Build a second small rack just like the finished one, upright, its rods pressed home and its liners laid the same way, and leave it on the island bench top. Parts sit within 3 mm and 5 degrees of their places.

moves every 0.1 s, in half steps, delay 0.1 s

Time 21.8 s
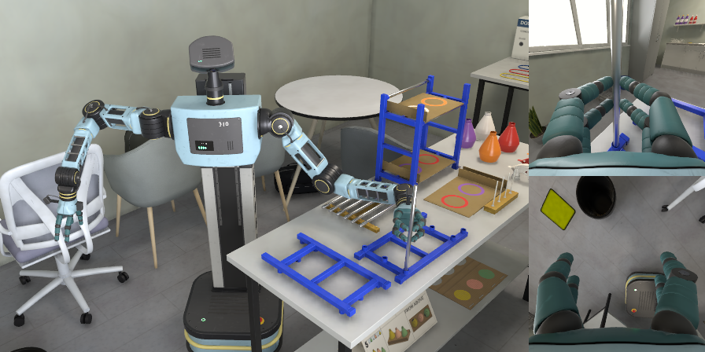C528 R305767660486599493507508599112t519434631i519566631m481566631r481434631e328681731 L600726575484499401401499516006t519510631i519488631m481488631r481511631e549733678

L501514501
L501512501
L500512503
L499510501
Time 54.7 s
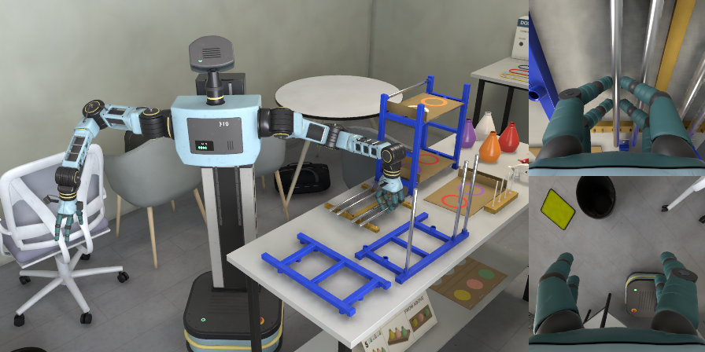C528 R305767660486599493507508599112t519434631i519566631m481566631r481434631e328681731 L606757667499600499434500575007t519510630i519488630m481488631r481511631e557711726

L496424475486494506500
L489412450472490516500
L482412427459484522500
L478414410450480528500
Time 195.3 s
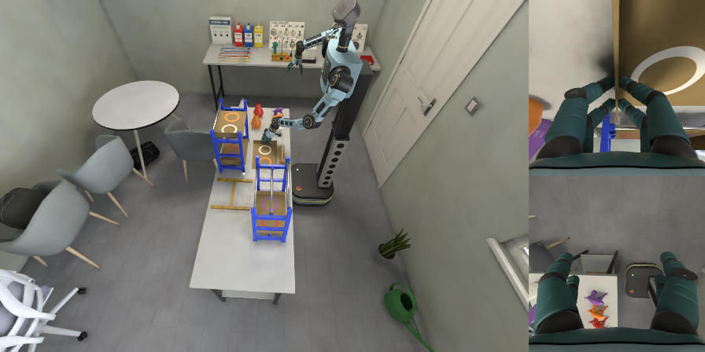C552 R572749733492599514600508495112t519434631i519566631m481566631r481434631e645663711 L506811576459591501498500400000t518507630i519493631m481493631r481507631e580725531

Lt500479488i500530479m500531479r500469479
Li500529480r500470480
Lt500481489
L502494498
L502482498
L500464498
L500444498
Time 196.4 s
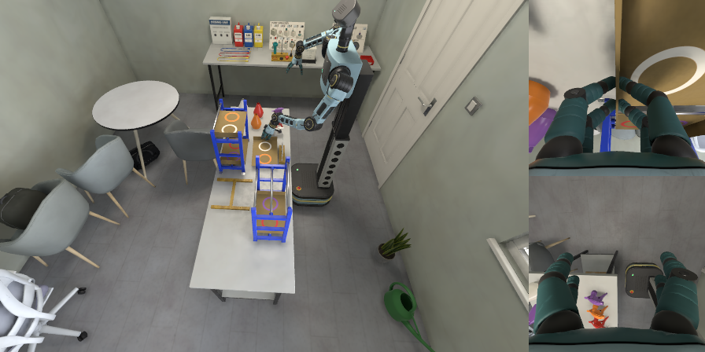C552 R572749733492599514600508495112t519434631i519566631m481566631r481434631e645663711 L506798577459591502498501400000t518506630i519493630m481494631r481507630e582725524

L499382482500500500500
L499374464500502500500
L498366444500504502500
L500360428502506502500
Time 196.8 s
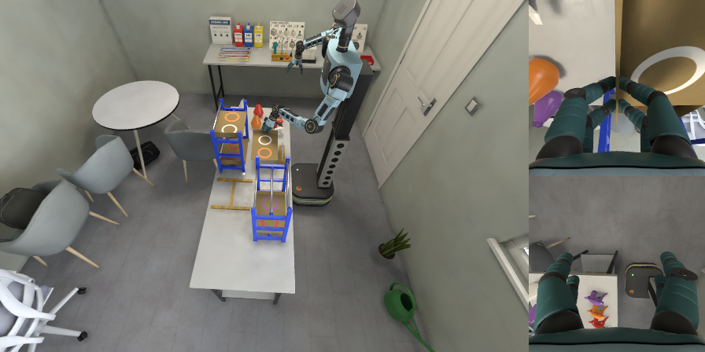C552 R572749733492599514600508495112t519434631i519566631m481566631r481434631e645663711 L506778574459591502497501400000t518506630i519493630m481494631r481507630e582723515

L499356416500508502500
L499356412500508504500
L497354410500508504500
L497354410500508504500
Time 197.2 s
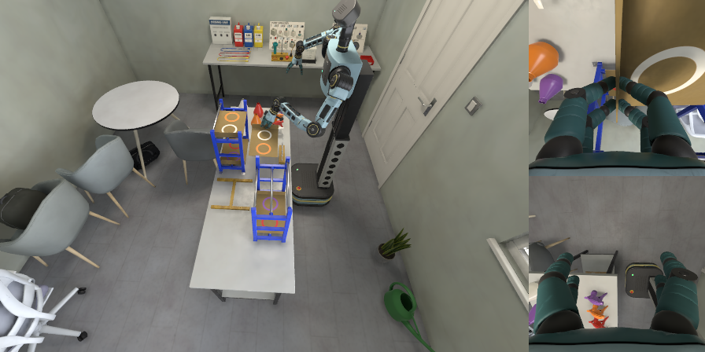C552 R572749733492599514600508495112t519434631i519566631m481566631r481434631e645663711 L505756561458590505493502400000t518506630i519493630m481494631r481507630e582718502

L497352410500508502500
L497354410500508502500
L499356408500506502500
L499356406500506504500
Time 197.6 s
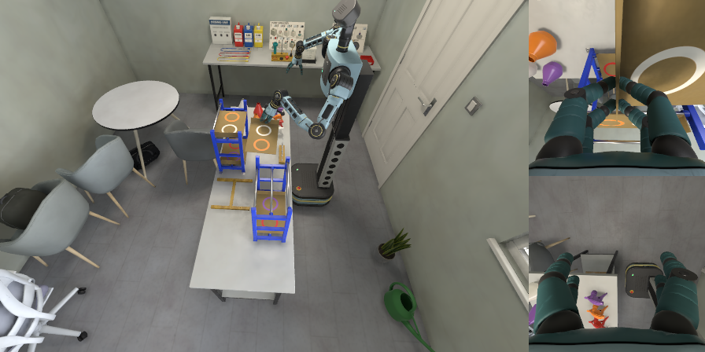C552 R572749733492599514600508495112t519434631i519566631m481566631r481434631e645663711 L505735549456590507489503401000t518506630i519493630m481494631r481507630e581712494

L498368398500506504500
L494386386500506502500e508450448
L491412368e524454449
L489434352500502500500e536458449
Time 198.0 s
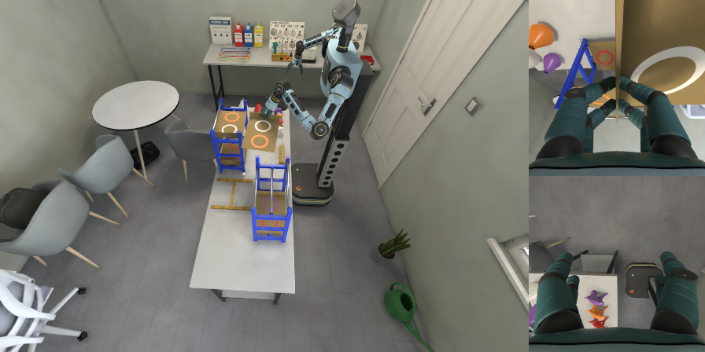C552 R572749733492599514600508495112t519434631i519566631m481566631r481434631e645663711 L504712531455589509486503401000t518506630i519493630m481494631r481507630e581702483

L489452340e544460450
L488460332e543462457
L488462330e537464463
L488462330e527464469
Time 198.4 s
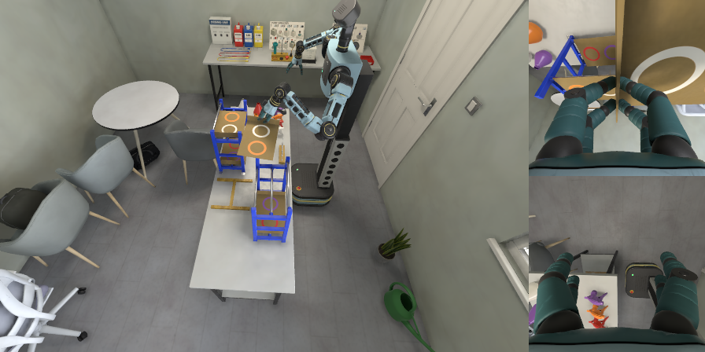C552 R572749733492599514600508495112t519434631i519566631m481566631r481434631e645663711 L501704506455589510485503401000t518506630i519493630m481494631r481507630e588695475

L488468332
L490478332498500502500
L492494334
L496512336498498500500
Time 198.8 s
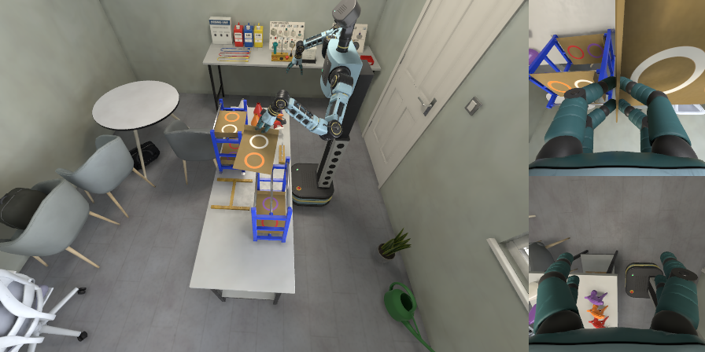C552 R572749733492599514600508495112t519434631i519566631m481566631r481434631e645664711 L499700479455589511484504401000t518506630i519493630m481494631r481507630e590690471

L511534350496492496500
L534556369496484494500
L549566398494480492500
L552562428494480490500
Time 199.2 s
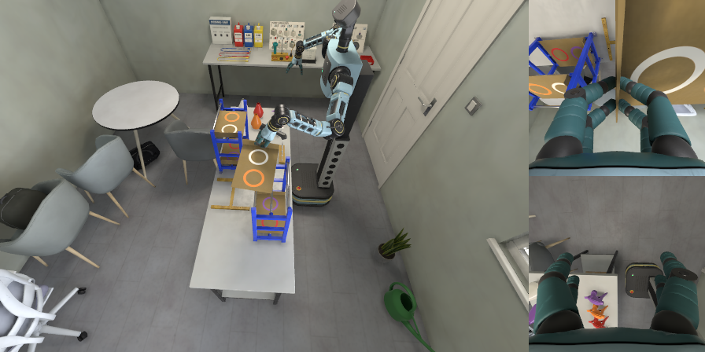C552 R572749733492599514600508495112t519434631i519566631m481566631r481434631e645664711 L501705455456590509488504401000t518506630i519493630m481494631r481507630e594688470

L543544457
L527526479496490494500
hold
hold
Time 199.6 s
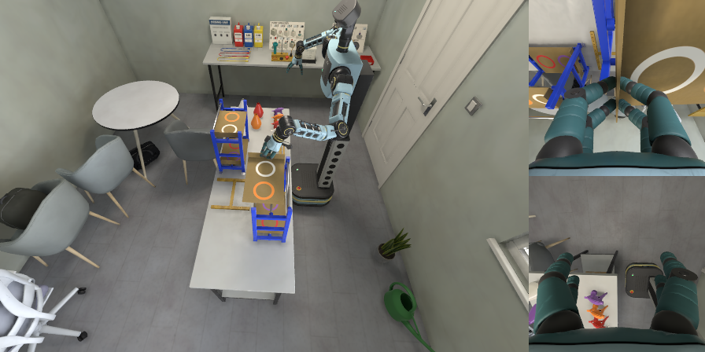C552 R572749733492599514600508495112t519434631i519566631m481566631r481434631e645663711 L507712448459591503495502400000t518506630i519493630m481494631r481507630e597691470

hold
hold
hold
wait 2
L502498502
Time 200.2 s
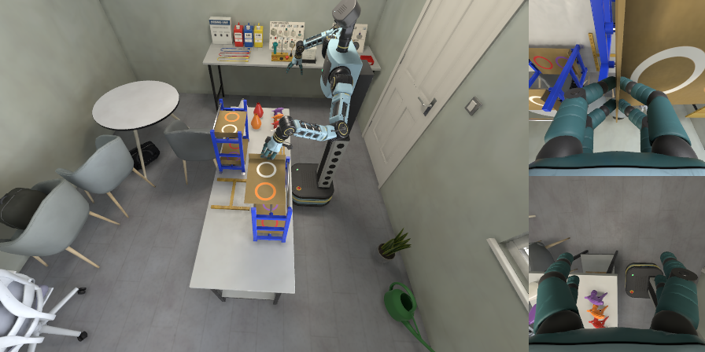C552 R572749733492599514600508495112t519434631i519566631m481566631r481434631e645663711 L507713448460592502496501400000t518506630i519493630m481494631r481507630e597691470

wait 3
L504508502
L504522502
L504540502498500502500
L504556502496500502500t500482490i500529481m500530479
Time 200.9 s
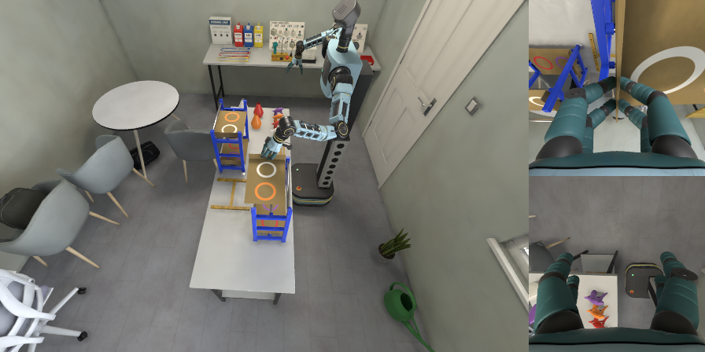C552 R572749733492599514600508495112t519434631i519566631m481566631r481434631e645663711 L507715448460592502496501400000t518506630i519493630m481494631r481507630e598692471

L504564504496498502500
L506568504496498502500
L506568504496498502500
L508566502496498502500
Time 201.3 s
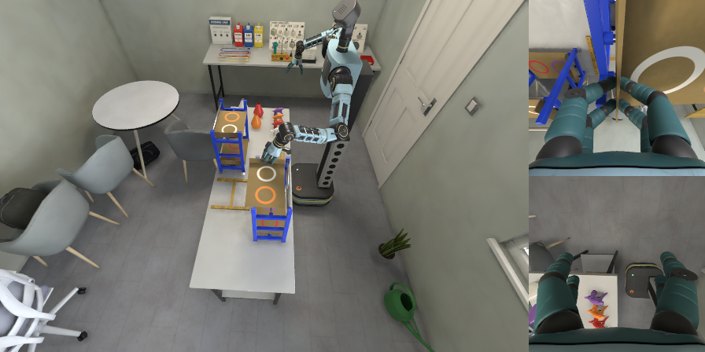C552 R572749733492599514600508495112t519434631i519566631m481566631r481434631e645663711 L507724448459591501497499400000t518506630i519494630m481494630r481507630e600696472

L514552502
L522536501
L530518501498500500500
L534508499
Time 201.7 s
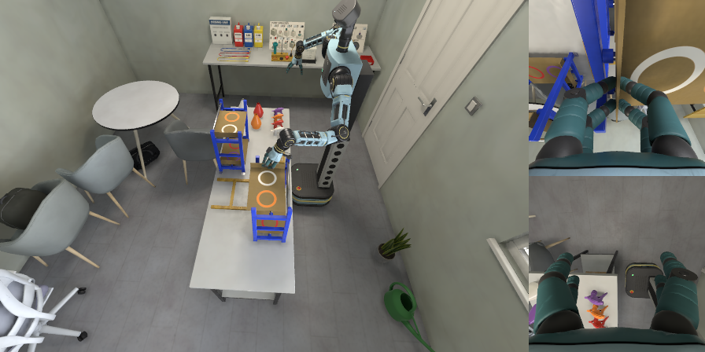C552 R572749733492599514600508495112t519434631i519566631m481566631r481434631e645663711 L509733449458591499498498400000t518506630i519494630m481494630r481507630e604701475

L532502499
L528500499
L518500499
hold
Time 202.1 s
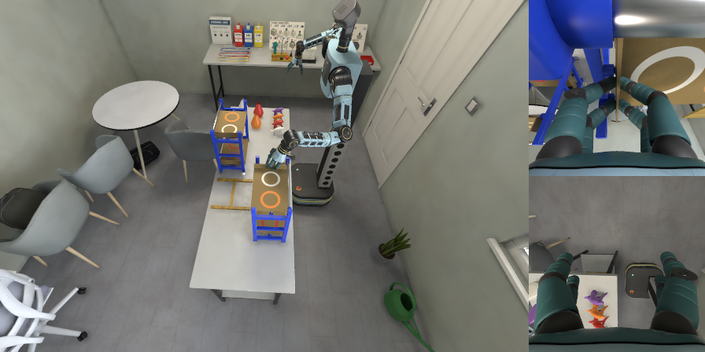C552 R572749733492599514600508495112t519434631i519566631m481566631r481434631e645663711 L514734449458591499497497400000t518506630i519494630m481494630r481507630e608702476

hold
hold
L502500500
L502502500498500500500
L502504500
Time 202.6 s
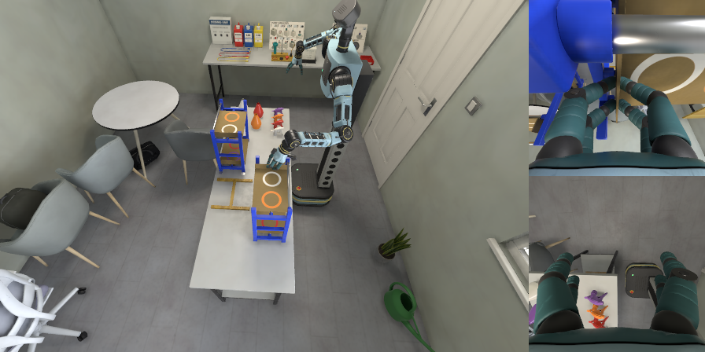C552 R572749733492599514600508495112t519434631i519566631m481566631r481434631e645663711 L515734448458591498497497400000t518506630i519494630m481494630r481507630e608702476

L502504500
L502504500
Lt500486493i500522487m500524485r500477486
Lt500495498i500508496m500509496r500492496
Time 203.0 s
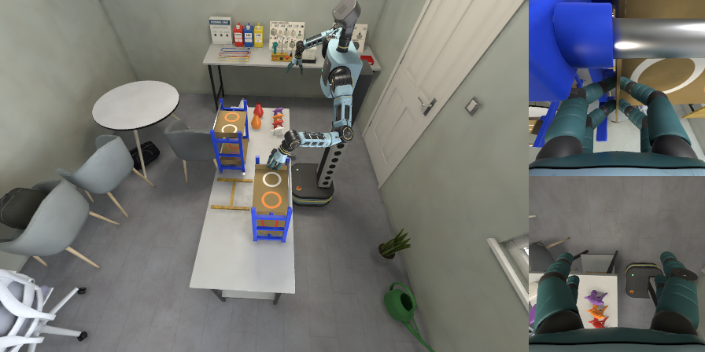C552 R572749733492599514600508495112t519434631i519566631m481566631r481434631e645663711 L515735448458591498497497400000t518506630i519493630m481494631r481507630e608702476

Lt500501500i500499500m500499500r500501500
Lt500503500i500497500m500497500r500503500
Lt500505500i500495500m500495500r500505500
Lt500507500i500493500m500492500r500506500
Lm500494500
L502498500
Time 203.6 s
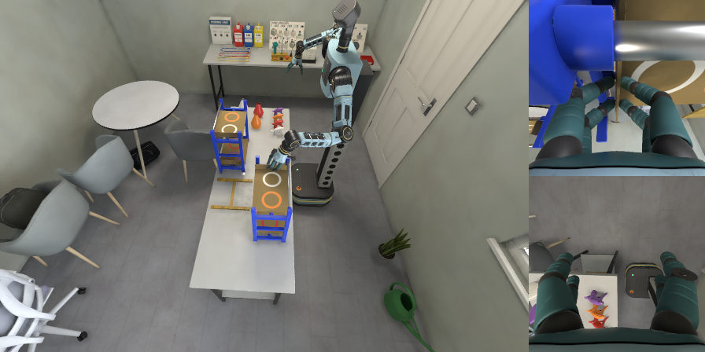C552 R572749733492599514600508495112t519434631i519566631m481566631r481434631e645664711 L515735448458591498497496400008t518512630i519488630m481489631r481512631e608702476

L504496500
L510484500
L516472501
L524454501
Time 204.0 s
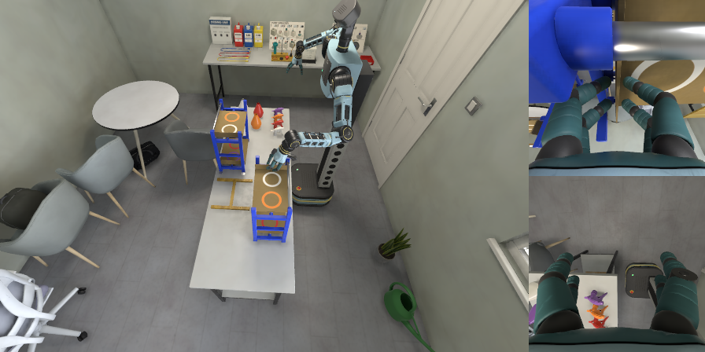C552 R572749733492599514600508495112t519434631i519566631m481566631r481434631e645663711 L515734448458591498497496400015t518515630i519485631m481485631r481515631e609702476

L530438501t500507500i500493500m500493500r500507500
L536422503t500519500i500481500m500481500r500519500
L542414503t500521500i500478500m500478500r500522500
L546408502
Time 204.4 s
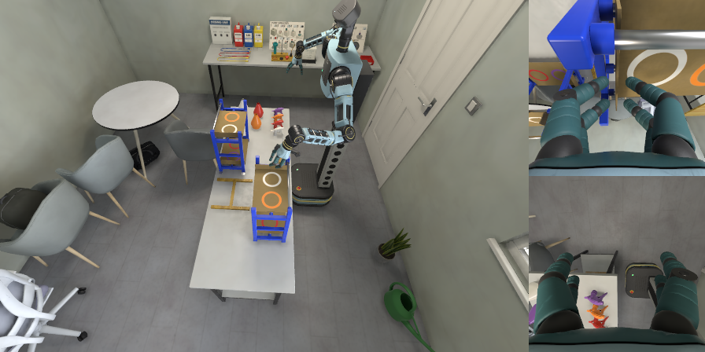C552 R572749733492599514600508495112t519434631i519566631m481566631r481434631e645663711 L519726449458591498498496400028t518523631i519479631m481479631r481521631e611701475

L546406502t500507500i500491500
L542416503
L534430503
L524456503
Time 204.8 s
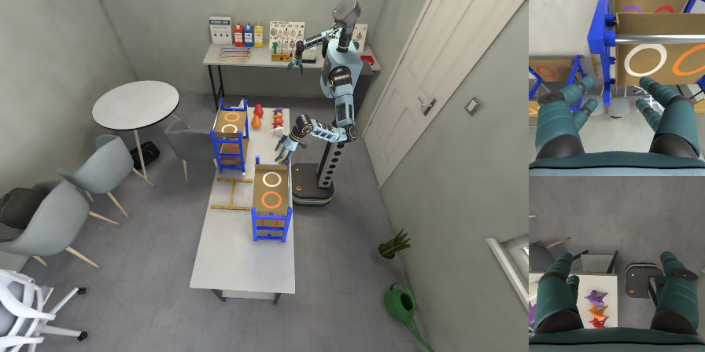C552 R572749733492599514600508495112t519434631i519566631m481566631r481434631e645663711 L526711449457590497498496400059t518537631i519462631m481463631r481537631e613699474

hold
L506490500
hold
hold
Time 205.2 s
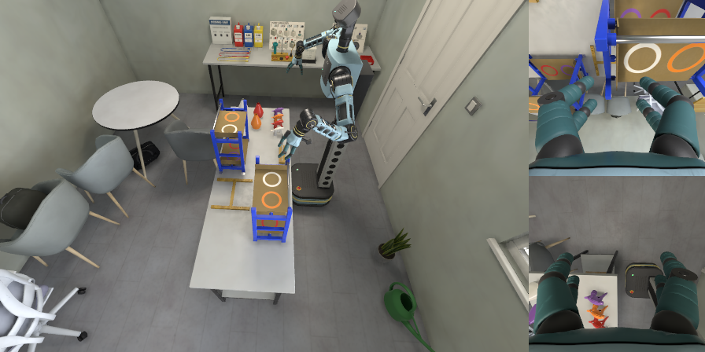C552 R572749733492599514600508495112t519434631i519566631m481566631r481434631e645663711 L529706449458591498498496400059t518538631i519462631m481462631r481538631e613698473

hold
L506492502t500512500i500488500m500488500r500512500
L514480506t500524500i500476500m500476500r500524500
L526460511t500526500i500474500m500473500r500527500e512488494
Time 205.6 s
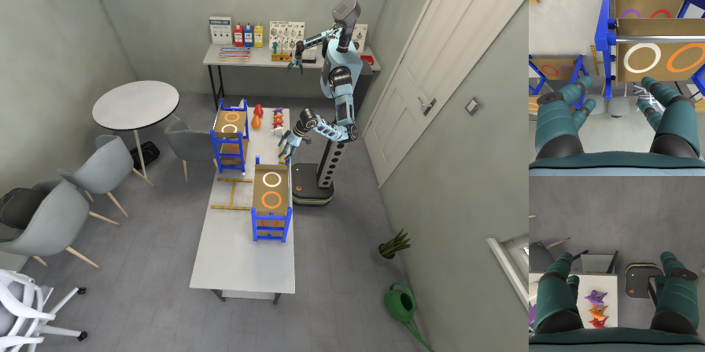C552 R572749733492599514600508495112t519434631i519566631m481566631r481434631e645663711 L530705449458591498497496400080t518549631i519453632m481453632r481547632e613698473

L539442515r500518500e522474487
L545428518r500509499e529460481
L547424520e529454481
L539436517e523460483
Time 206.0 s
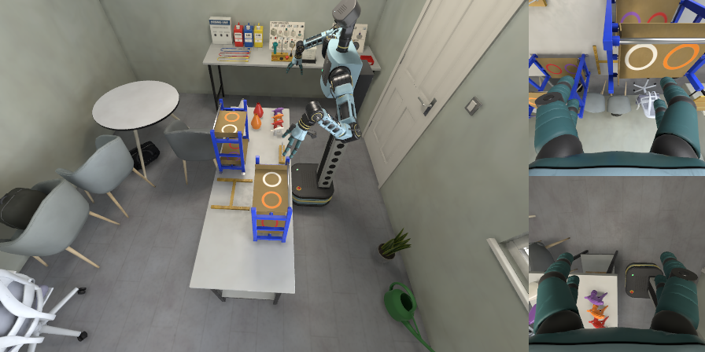C552 R572749733492599514600508495112t519434631i519566631m481566631r481434631e645663711 L536694452458591497498496400112t518566631i519435631m481434631r481565631e617693471

L526452513r500501500e516470487
L514472508e508482492
Le504490496
hold
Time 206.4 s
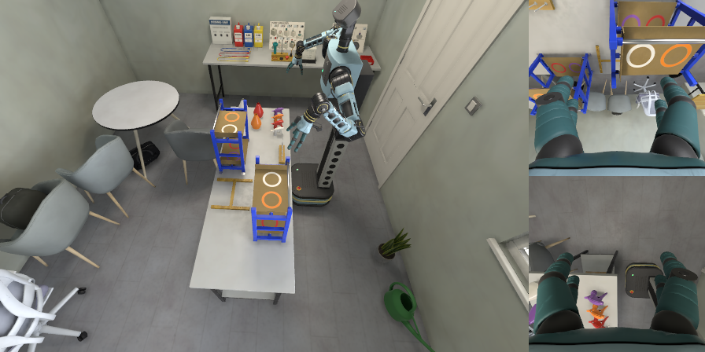C552 R572749733492599514600508495112t519434631i519566631m481566631r481434631e645664711 L539689454458591498498496400112t518566631i519434631m481433631r481566631e618690469

hold
hold
hold
hold
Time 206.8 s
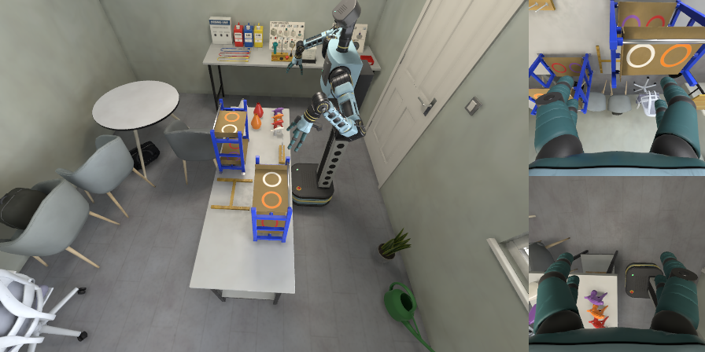C552 R572749733492599514600508495112t519434631i519566631m481566631r481434631e645664711 L539688454458591498498496400112t518566631i519434631m481433631r481566631e619689469

hold
hold
hold
hold
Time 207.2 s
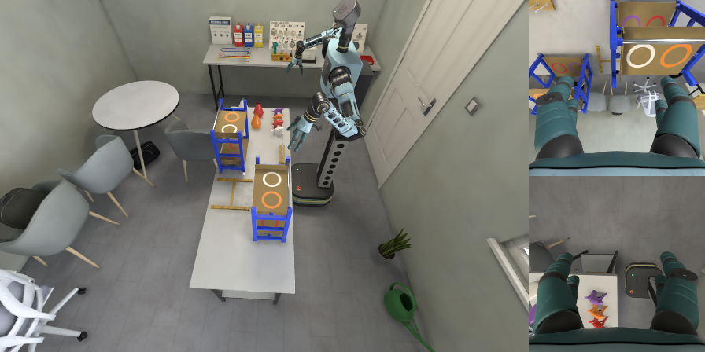C552 R572749733492599514600508495112t519434631i519566631m481566631r481434631e645664711 L539688454458591498497496400112t518566631i519434631m481433631r481566631e619689469

done
